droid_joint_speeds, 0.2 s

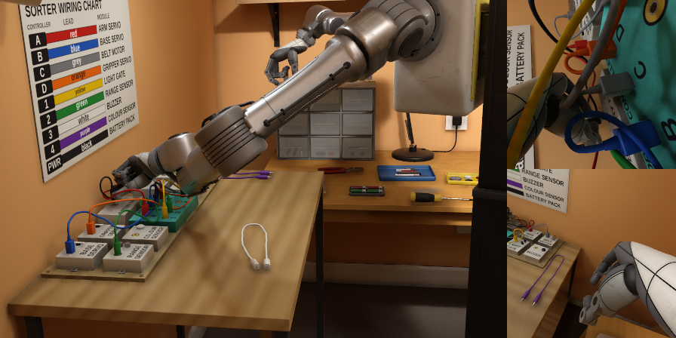R joints 47 77 -48 123 75 -49 46, 601 -247 242, -12 32 -94, 94 34 0, 10, tips 17 32 122, 18 69 123, 7 47 80, -11 44 71. L joints 34 56 -64 91 -19 -43 32, 729 380 64, 59 62 -53, -73 68 -2, 0, tips 18 -39 122, 19 -61 123, 7 -49 67, -11 -47 60. Torso joints 762. Base. Camera -345 1419 545, 52 -81 -28, -85 -53 -4

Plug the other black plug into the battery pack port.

[0.00, 0.00, 0.00, 0.00, 0.00, 0.00, 0.00, 0.91, 0.000, 0.000, 0.000, 0.000, 0.000, 0.000, 0.000, 0.000, 0.000, 0.000, 0.000, 0.000, -0.04, -0.03, 0.02, -0.06, -0.09, 0.04, 0.04, 1.00, 0.000, 0.000, 0.000, 0.000, 0.000, 0.000, 0.000, 0.000, 0.000, 0.000, 0.000, 0.000, 0.000, 0.000, 0.000, 0.00]
